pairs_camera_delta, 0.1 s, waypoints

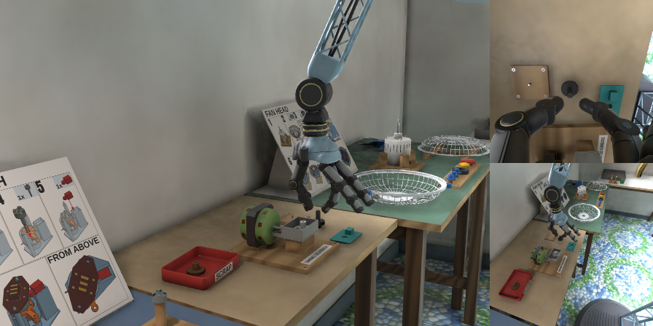R 182 102 1365, 5 98 20, 82 8 -57, 24, tips 0 -24 175, 30 124 157, 0 23 178, -30 124 157. Camera 480, -2 -97 -23

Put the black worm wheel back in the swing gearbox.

position x=+4 y=+5 z=+11 rotation rx=+0.2 ry=+0.0 rz=+0.1 grip=+1 thumb thumb_x=+0 thumb_y=+0 thumb_z=+0 index index_x=+0 index_y=+0 index_z=+0 middle middle_x=+0 middle_y=+0 middle_z=+0 ring ring_x=+0 ring_y=+0 ring_z=+0
